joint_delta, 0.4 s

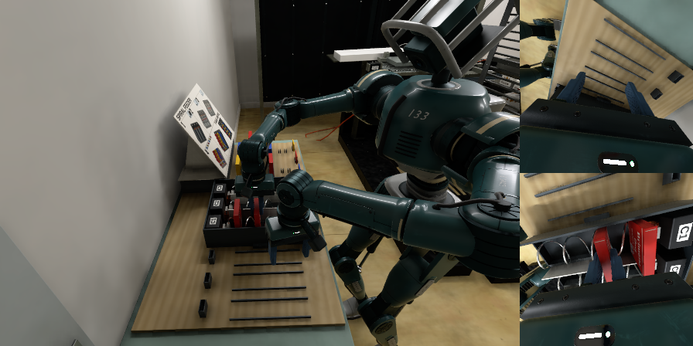R joints 83 12 -85 69 -97 91 -20, 532 -28 119, -1 0 -100, 98 -21 -1, 15. L joints 98 42 -102 95 -84 79 144, 496 186 148, 3 -6 -100, 100 4 3, 72. Torso joints 426. Base. Camera 640 605 678, -16 -82 -55, -97 22 -5

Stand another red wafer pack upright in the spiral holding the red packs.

R502500501501501502501513 L500500500500500500500499 B500500500
